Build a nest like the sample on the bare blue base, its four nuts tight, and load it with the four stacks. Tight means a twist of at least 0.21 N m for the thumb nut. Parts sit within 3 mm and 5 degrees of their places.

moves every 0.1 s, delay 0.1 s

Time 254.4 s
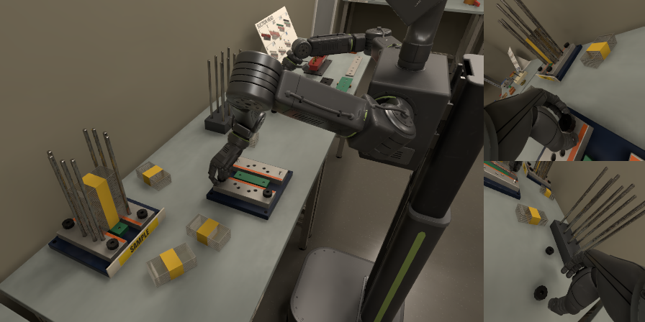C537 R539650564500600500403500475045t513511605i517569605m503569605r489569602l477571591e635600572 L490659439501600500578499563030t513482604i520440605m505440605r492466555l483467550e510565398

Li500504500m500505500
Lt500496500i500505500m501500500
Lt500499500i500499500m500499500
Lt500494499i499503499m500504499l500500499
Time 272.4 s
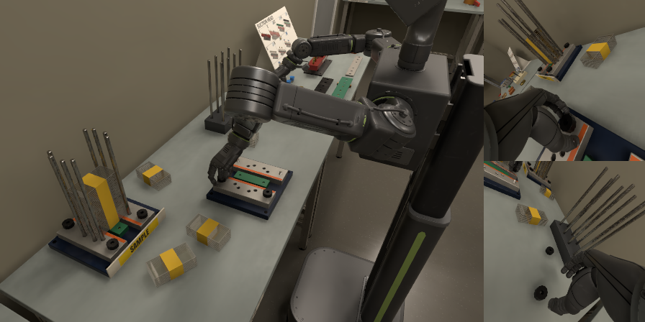C537 R539650564500600500403500475045t513511605i517569605m503569605r489569602l477571591e635601572 L490659439501600500578499563038t513486605i520435605m505436605r491466555l482467550e509569394

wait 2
Lt500497500i500502500m500502500
Lt500494500i500505500m500505500
Li500505500
Lt500495500i500505500m500505500
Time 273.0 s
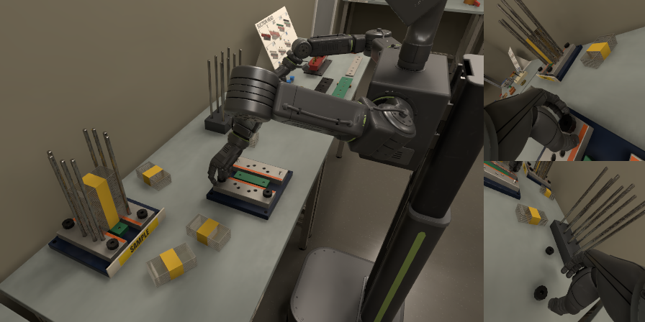C537 R539650564500600500403500475045t513511605i517569605m503569605r489569602l477571591e635601572 L490659439501600500578500563034t513484605i520437605m505438605r491466555l482467550e509569394

Lt500495500i500505500m500505500
Lt500495500i500505500m500505500
Lt500495500i500506500m500505500
Lt500494498i499503499m500502499
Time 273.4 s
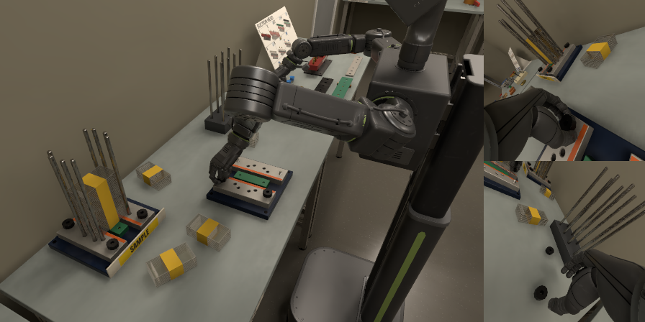C537 R539650564500600500403500475045t513511605i517569605m503569605r489569602l477571591e635601572 L489659439501600500578500563023t513479605i520443606m505443606r491466555l482467550e509569394

Lt501487496i499505498m500505497r500500498l500500498
Lt502481494i499508497m500508496
Lr500500498l501500498
Li499509497r500500498l501500498
Lm500508497r500500498
Lr500500498l500500498
hold
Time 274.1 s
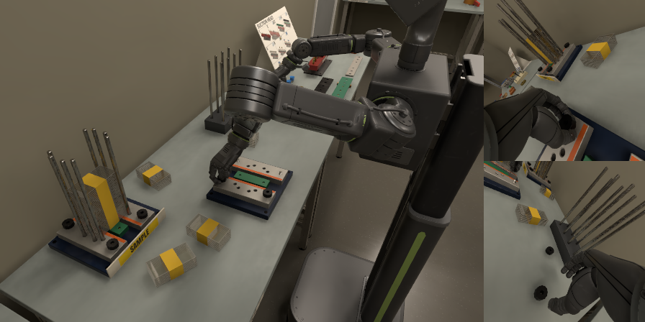C537 R539650564500600500403500475045t513511605i517569605m503569605r489569602l477571591e635601572 L490659439501600500578500563021t513477604i520444605m505444605r491466551l483467546e509569394

Lt501482494i498509498r500500498l500500498
L501499499500501500500
L501499499500507500500e502494500
L501499499500516500500r500499498l500499499e503491495
L500499499501529500500e505491486
L501499499501539500500
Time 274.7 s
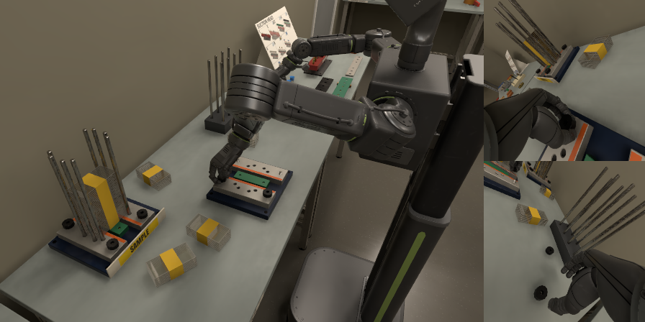C537 R539650564500600500403500475045t513511605i517569605m503569605r489569602l477571591e635601572 L490659439501600499582500557021t513477604i520444605m505444605r491466549l482467544e509568394

L501499499500545500500e505507457
L501500499500548500500r500499499l500499499e506524442
L501500499500548500500e510536433
L501500499501549500500e515541433
